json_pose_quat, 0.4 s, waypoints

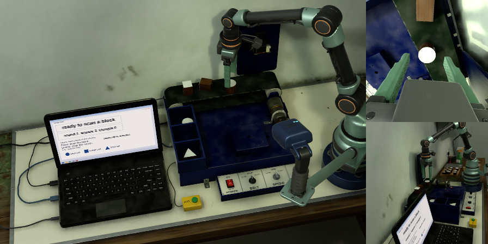R 432 23 127, 0 0 -100, 29 -96 0, 61. Camera -322 1237 1482, 42 -53 -74, -82 -58 -5
{"arm": {"position": [0.432, 0.023, 0.127], "rotation": [0.000, 0.989, 0.145, 0.000], "gripper": 0.061}}

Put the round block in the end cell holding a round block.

{"arm": {"position": [0.432, 0.023, 0.098], "rotation": [0.000, 0.985, 0.174, 0.000]}}
